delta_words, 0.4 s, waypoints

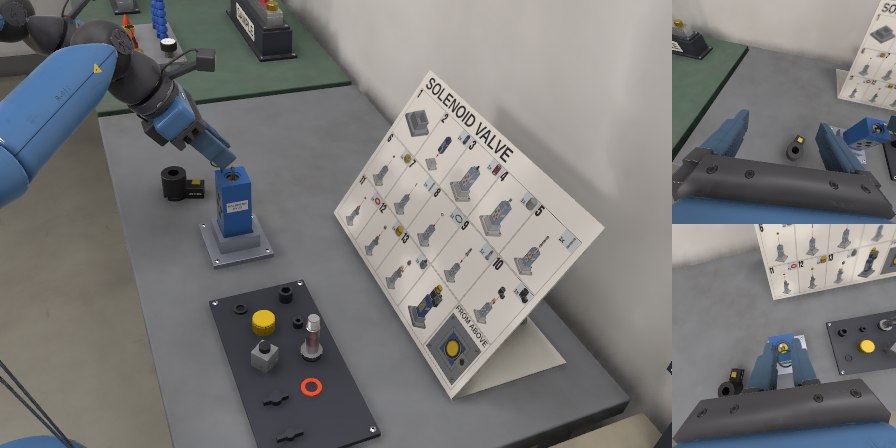R -134 523 795, 58 78 23, 37 0 -93, 23. L -279 492 960, 69 58 43, 48 8 -88, 94. Base. Camera 709, 4 63 77, 100 -7 0

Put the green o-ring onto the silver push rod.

R right 18 down 18 away 13 tipaway 0 close 22 B500500500
